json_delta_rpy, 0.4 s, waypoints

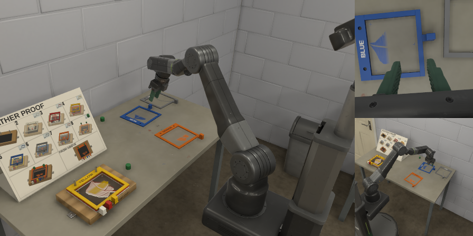R 738 -301 105, 33 1 -94, 2 -100 0, 40. Base. Camera -179 876 863, 47 -72 -51, -82 -57 6

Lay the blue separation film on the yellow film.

{"arm": {"position": {"x": 29.2, "y": -41.8, "z": -17.4}, "rotation": {"roll": -0.2, "pitch": -0.3, "yaw": -0.1}}, "base": {"forward": 0.0, "left": 0.1, "turn_left": 0.0}}
